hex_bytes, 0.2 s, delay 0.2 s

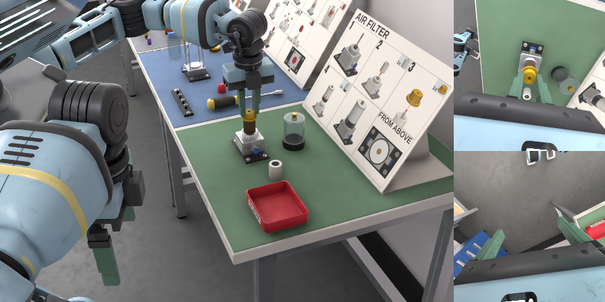R -171 511 520, 0 100 0, 2 0 100, 110. L 23 655 1106, 0 100 0, 95 0 31, 23. Base. Camera 774, -3 57 82, 100 5 0

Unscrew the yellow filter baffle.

8008008008008008000008028007FB8037FBAA1A77800800800
